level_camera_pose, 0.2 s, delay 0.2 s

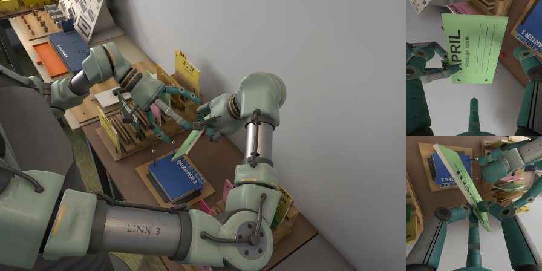R 43 598 593, -39 82 42, 1 -45 89, 0, tips 0 -6 145, 10 7 147, -5 2 146. L -21 611 621, 79 55 -28, -59 80 -9, 138, tips 0 77 147, 67 -39 146, -66 -38 146. Base. Camera 870, 4 73 68, 100 -5 0
R511650398461582542501455589000t500500500i500500500m500500500 L495653405579555472441580491138t500500500i500500500m500500500 B500500500

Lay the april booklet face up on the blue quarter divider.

R511649398461582542501455589030t500523484i468481472m529485473 L497654404580553471443582493138i500501500
